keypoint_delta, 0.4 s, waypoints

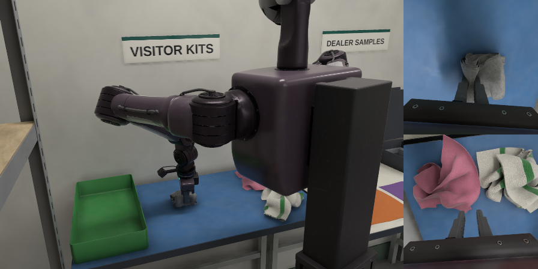R 209 497 1210, 0 100 0, 29 0 -96, 22. L -75 599 1092, -4 96 26, -16 -26 95, 11. Base. Camera 628, -1 30 95, 100 3 0

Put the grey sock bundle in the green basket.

R500500500 L481411517495496505495495515 B500500500
